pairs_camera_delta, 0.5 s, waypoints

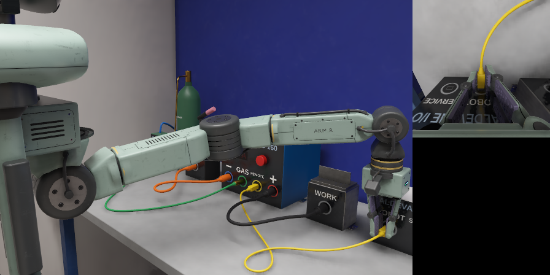R 405 207 835, 8 96 27, -69 -14 71, 15. Base. Camera 450, 0 -98 -22

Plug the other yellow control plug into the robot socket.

position x=+10 y=-2 z=+9 rotation rx=+0.2 ry=+0.0 rz=-0.4 grip=-9 | base forward=+0 left=+0 turn_left=+0.0
